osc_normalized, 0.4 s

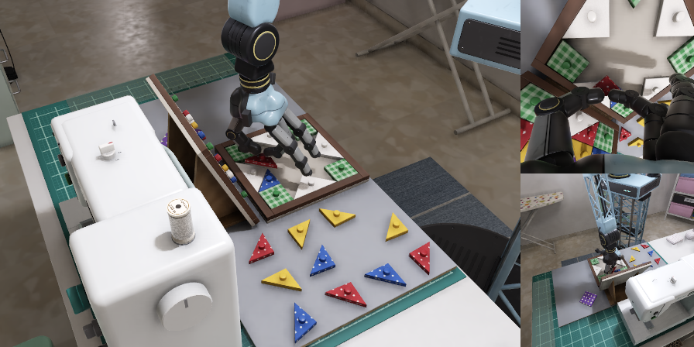R 497 283 78, -8 -2 -100, -97 -21 8, 5, tips 0 -17 158, 30 108 169, 0 12 161, -30 108 169. Camera 7 1019 863, 41 -60 -69, -84 -55 -2

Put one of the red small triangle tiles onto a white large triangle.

[0.137, -0.040, -0.080, 0.000, 0.000, 0.000, 1.00, 0.000, 0.000, 0.000, 0.000, 0.000, 0.000, 0.000, 0.000, 0.000, 0.000, 0.000, 0.000]
